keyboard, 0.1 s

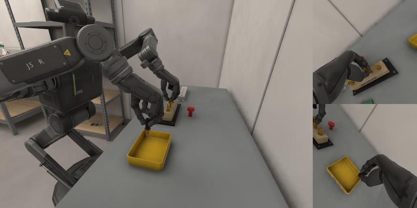R -25 207 356, -1 100 0, 100 1 7, 4, tips 15 36 124, 23 56 125, 6 55 125, -10 43 56, -22 42 51. L 63 253 643, 2 100 0, -96 2 27, 3, tips 15 -37 124, 24 -53 126, 6 -57 125, -10 -43 56, -22 -42 51. Base. Camera 351, 0 40 92, 100 0 0

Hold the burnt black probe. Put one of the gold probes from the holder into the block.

R> x4 L> x3
